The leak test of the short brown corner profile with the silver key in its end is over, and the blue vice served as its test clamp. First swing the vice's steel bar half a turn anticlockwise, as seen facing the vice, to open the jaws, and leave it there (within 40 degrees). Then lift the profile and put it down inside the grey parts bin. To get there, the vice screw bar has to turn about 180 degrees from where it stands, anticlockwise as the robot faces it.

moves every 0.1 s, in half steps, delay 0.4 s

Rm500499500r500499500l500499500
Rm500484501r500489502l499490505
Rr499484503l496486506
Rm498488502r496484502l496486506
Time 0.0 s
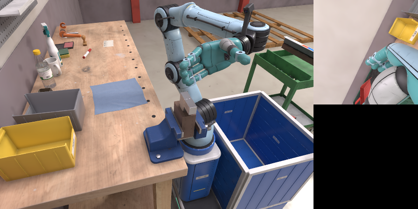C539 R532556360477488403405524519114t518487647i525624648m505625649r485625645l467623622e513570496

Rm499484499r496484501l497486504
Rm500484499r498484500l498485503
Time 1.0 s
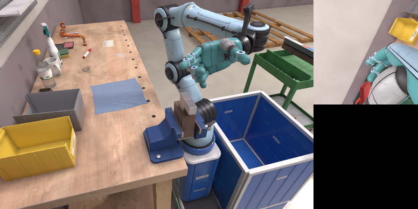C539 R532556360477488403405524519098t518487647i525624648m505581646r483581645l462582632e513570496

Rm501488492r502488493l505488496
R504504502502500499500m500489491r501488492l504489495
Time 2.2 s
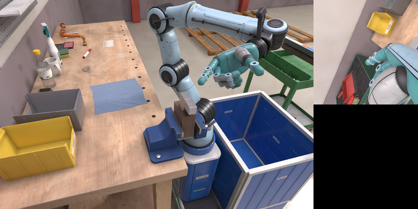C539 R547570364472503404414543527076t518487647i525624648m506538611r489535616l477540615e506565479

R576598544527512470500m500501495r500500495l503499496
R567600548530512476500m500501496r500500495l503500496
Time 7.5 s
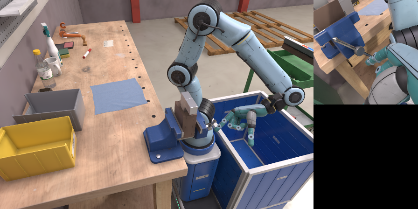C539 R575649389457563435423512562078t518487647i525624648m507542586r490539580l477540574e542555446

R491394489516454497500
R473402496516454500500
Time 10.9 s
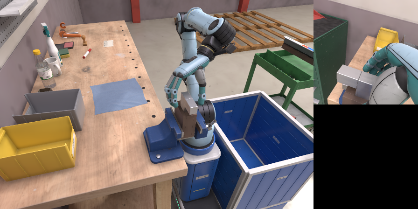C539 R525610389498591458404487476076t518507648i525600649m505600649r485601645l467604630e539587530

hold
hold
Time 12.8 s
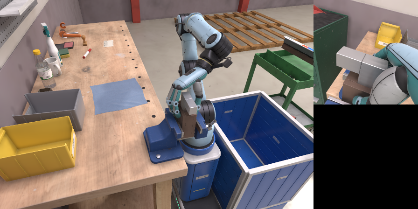C539 R524620389498590457404487476044t519525648i525587649m504586649r485586644l467586630e539589531

R500498500t500530492i500482496
R500476500t500529492i499483496
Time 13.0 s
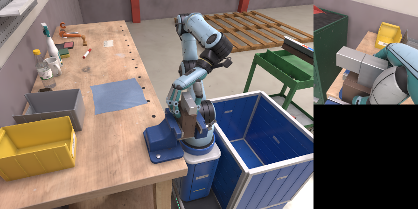C539 R524620389498590457404487476044t519525648i525587649m505586649r485585644l467585630e539589531

R500448500t500528493m501492498
R500418500t499527493i500484497
R500402500t499526493
R498392501500510500500i500485497m500493498
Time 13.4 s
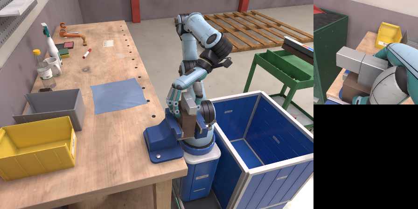C539 R524620389498590457404487476044t519524648i525587649m504586649r485585644l467585630e540589531

R494388502500522500500t499526494r501498500
R475408505498530501500
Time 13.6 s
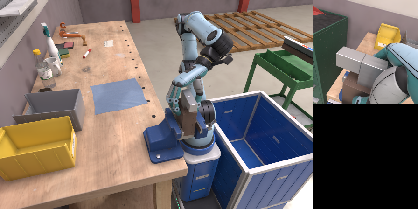C539 R524615389498590457404487476044t519524648i524587649m505586649r485585644l467585630e540588531

R454440509498532501500
R436470513498530501500
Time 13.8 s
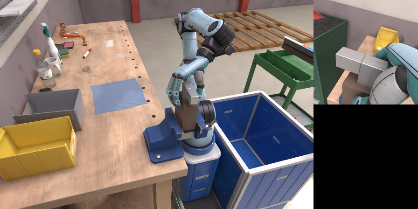C539 R524607389498590457404487476045t519524648i525587649m505586649r485585644l467585630e540587530

R427484515497530503500
R424492518497528503500
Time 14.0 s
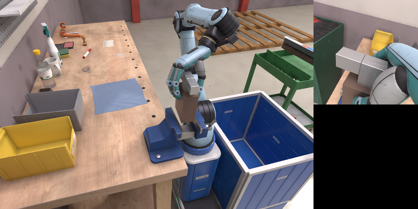C539 R524598390495590457402487483045t518524648i525586649m504586649r485585645l467585630e536583526

R421496517497528503500
R420500519498530504500
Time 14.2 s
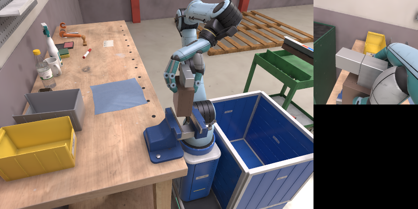C539 R519593390492590458401487492045t518523648i525586649m504586649r486585645l467585630e538580524

R411500521498534504500
R402502522498536504500
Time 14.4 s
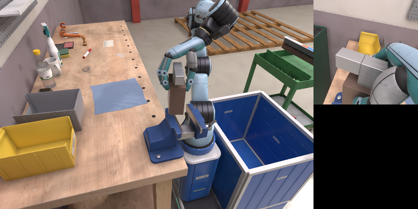C539 R513592392488590458401487500045t518523648i525586649m504586649r486585645l467585630e553579523

R391500524498540504500
R379502526498544504500
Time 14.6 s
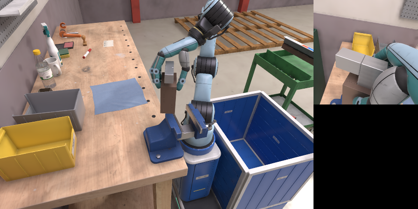C539 R507592393485590458401487508045t518523648i525586649m504586649r486585645l467585630e568578520

R371500528498548504500
R368502527498550504500
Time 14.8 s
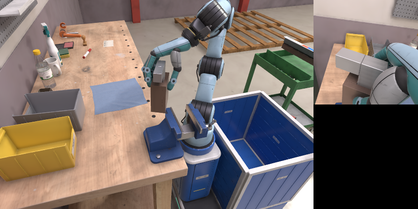C539 R499592395480589460402486517045t518523648i525586649m504586649r486585645l467585630e579576515

R368502527498552504500t500526494i500487498r500497499l501498500
R368502527498552504500
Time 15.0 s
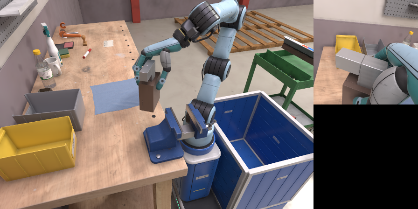C539 R490592396476589462405486528045t518523648i525586649m504586649r486585645l467585630e589573505

R369502526497552505500
R368502525498550504500
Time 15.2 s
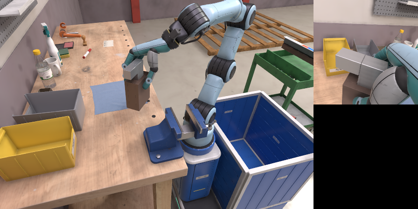C539 R479592399470589465410486540045t518523648i525586649m504586649r486585645l467585630e594568494

R366502526498550504500t500524494i499488497m501494499r500498500l500499500
R366502526498550504500t500523495m501495499
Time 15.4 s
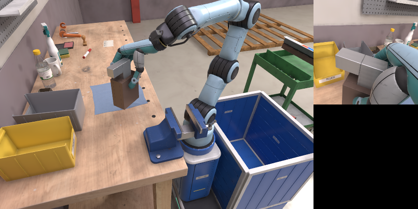C539 R468592401465588469416486553045t518523648i525586649m504586649r485585645l467585630e593563483

R364502526498550504500
R364502526499550506500t500524495
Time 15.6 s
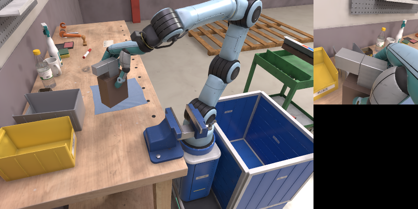C539 R456593404461588473425486565045t518523648i525586650m504586649r485585644l467585630e589559474

R364502526499550506500t500525494
R368502525498548504500
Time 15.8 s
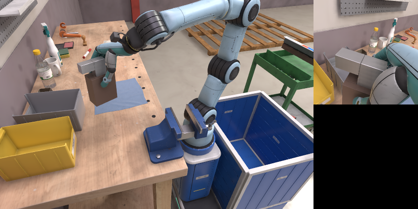C539 R445593406457588478435487575045t518523648i525586649m505586649r485585645l467585630e582554464

R381502522498542504500
R399502518500534503500t501526493i500487497m500494498r500497499
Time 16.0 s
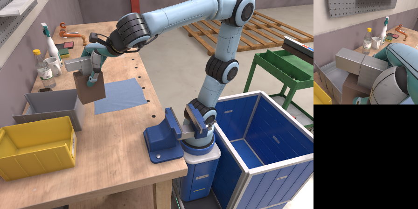C539 R434593408454587484446487583045t518523648i525586649m505586649r485585645l467585630e573551456

R430500513500524503500
R463500505
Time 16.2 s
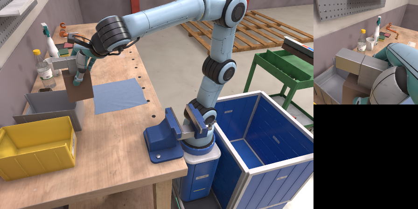C539 R422593411451587490459487590045t518523648i525586649m505586649r485585645l467585630e562549448

Rt501529493i500485497m500493498
Rt501530492
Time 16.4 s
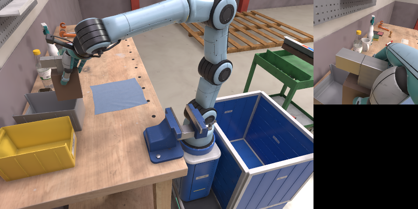C539 R412593413450587496470487595045t518523648i525586649m505586649r485585645l467585630e551548441

R500498500501500502500
hold
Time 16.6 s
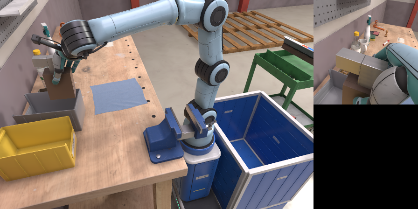C539 R406593414450586499476487596045t518523648i525586649m505586649r485585644l467585630e543549437

hold
R474500506500504500500t501529493
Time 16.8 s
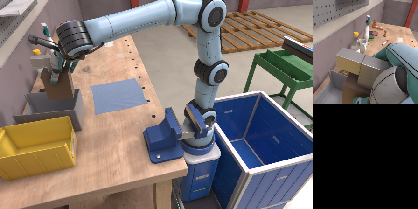C539 R405593414449586500478487597045t518523648i525586649m505586649r485585644l467585630e541549436

R446504513500510500500
R419524517499514498500
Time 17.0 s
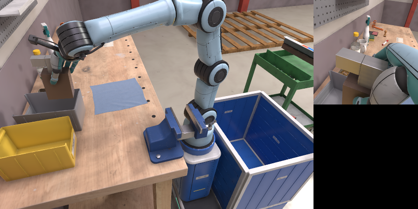C539 R405593414449586500478487597045t518524648i525586649m505586649r485585644l467585630e541549436

R411544518499516498500t501527494i500486497
R423570513500512497500
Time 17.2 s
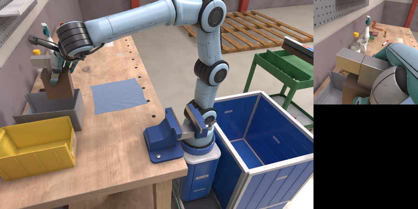C539 R405593414449586500478487597045t518524648i525586649m505586649r485585644l467585630e541549436

R442588508501508494500t501526494m500494499
R463600502502504493500i499487497
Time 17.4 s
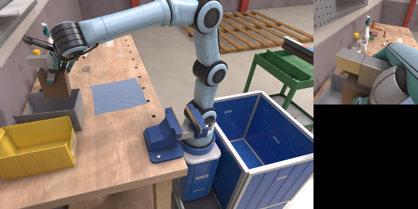C539 R400594415449586501481487597045t518523648i525586649m505586649r485585644l467585630e538549435

R473606499501502492500
R480608498501502492500
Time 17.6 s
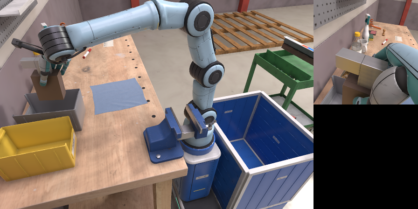C539 R393598417450587503485488598045t518523648i525586649m505586649r485585644l467585630e530551432

R482602497501500492500
R486586499502500493500
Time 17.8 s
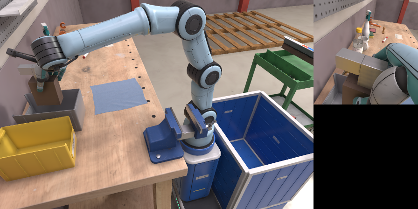C539 R388606417452587505487488598045t518523648i525586649m504586649r485585644l467585630e524552429

R492570499t501525494r500498500
R494554499500500497500
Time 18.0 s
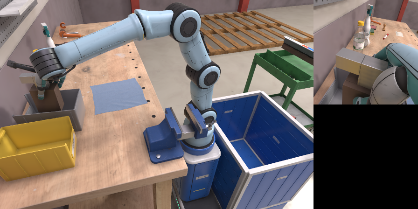C539 R386615417454589505487488598045t518523648i524586649m504586649r485585644l467585630e519554428

R500542500
R500526500r501497499
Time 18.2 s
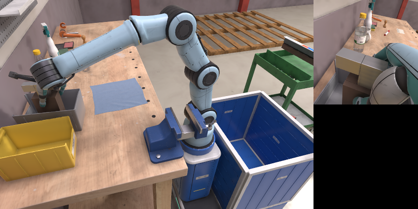C539 R384624417456590506487488598045t518523648i524586649m504586649r485585644l467585630e516556426

hold
hold
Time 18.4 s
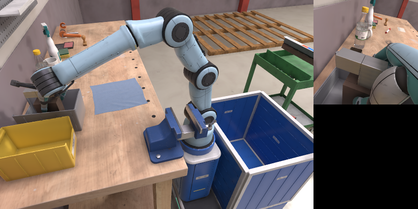C539 R383630417457590506487487598045t518523648i524586649m504586649r485585645l467585630e513557425

R500502500
Rt501526494i500486497m501494498r500498500
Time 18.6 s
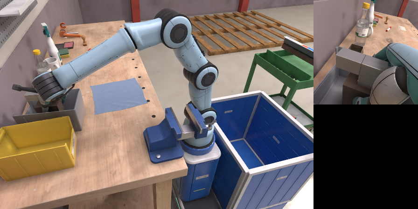C539 R383634417458590506487487598045t518523648i524586649m504586649r485585645l467585630e512558425

hold
Rt500514498i500493499m500497499r500499500l500499500
R500502500t499500500i499500500m499500500r500500499l499500500
Rt500499500i500501500l500501500
Rm500501500r500501500
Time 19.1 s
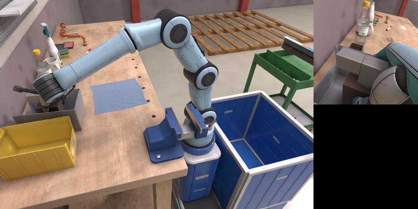C539 R383634417458590506487488598046t518522648i524587649m504586649r485585645l466585630e512558425

Rt500499500i500501500m500501500r500501500l501502500
Ri500501500m500502500r500502500l500502500
Rt500496500i500505500m500505500r500505500l500505500
Rt500494500i500508500m500508500r500509500l500512500
Ri500506500m501507500l501509500
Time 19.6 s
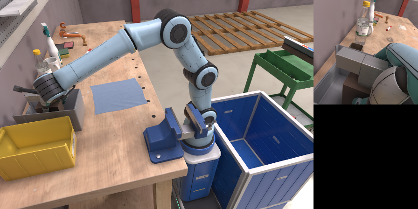C539 R383634417458590506487488598048t518521648i524588649m504587649r485586644l467586630e512558425

Rt500498500l500506500
Ri501500500
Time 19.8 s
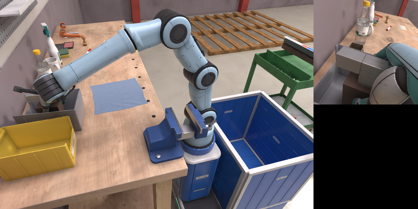C539 R383635417458590506487487598050t518521648i524589649m504588649r485587644l467587630e511558425

hold
R506486501
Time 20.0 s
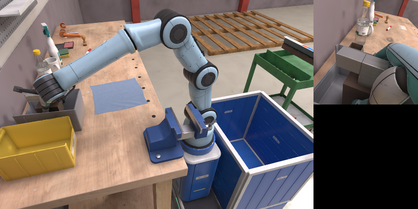C539 R383635417458590506487487598060t518517648i524595649m504594649r485593644l467595630e511558425

R518462503
R534432504
R545408505
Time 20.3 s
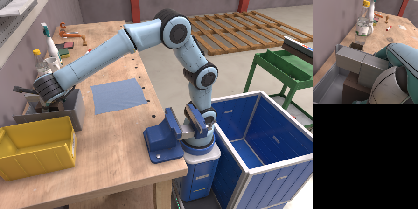C539 R383635417458590506487487598063t518516648i525596649m505596649r485596644l467599630e511558425

R552394507
R555386507
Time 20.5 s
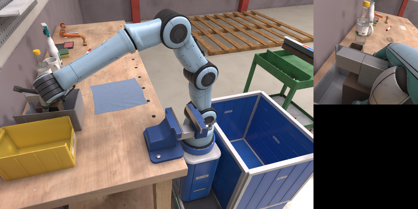C539 R384634417458591506487487598063t518516648i525596649m505596649r485596644l467599630e512558425

R556384509
R553388508
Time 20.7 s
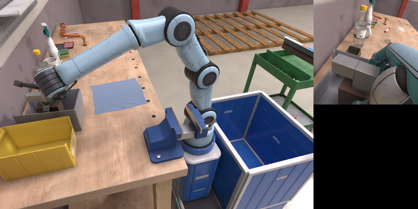C539 R387628417458590506487487598063t518516648i525596649m505596649r485596644l467599630e515556426

R548398508
R541416506
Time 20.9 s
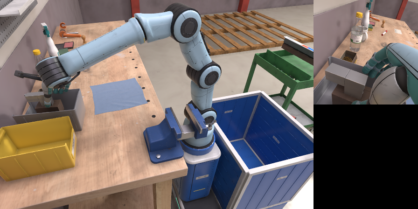C539 R391619418457590506487487598063t518516648i525596649m505596649r485596644l467599630e520554428

R528442503
R517468502
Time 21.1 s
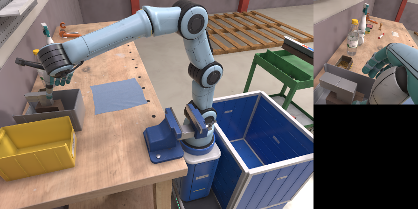C539 R396609419457590506487487598063t518516648i525596649m505596649r485596644l467599630e525552430

hold
hold
